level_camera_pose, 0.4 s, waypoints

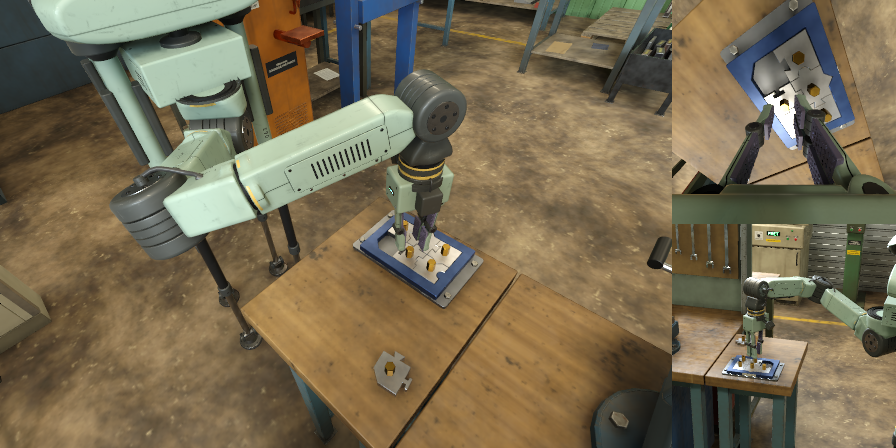R 100 455 398, 0 100 0, 96 0 26, 25. Base. Camera 523, -5 72 69, 100 7 0
R525614350500600500596500526025 B500500500

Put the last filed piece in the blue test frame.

R515612315500600500593500537030
